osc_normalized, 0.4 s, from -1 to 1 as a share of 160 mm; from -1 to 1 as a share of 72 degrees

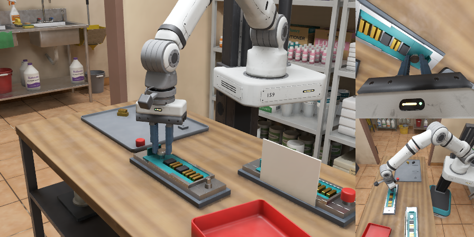R 462 -522 936, 0 0 -100, -55 -83 0, 22. Base. Camera 1273 -756 1316, -89 30 -34, 32 95 0

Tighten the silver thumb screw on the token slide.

[0.000, 0.000, 0.000, 0.000, 0.000, 0.527, 0.32, 0.000, 0.000, 0.000]
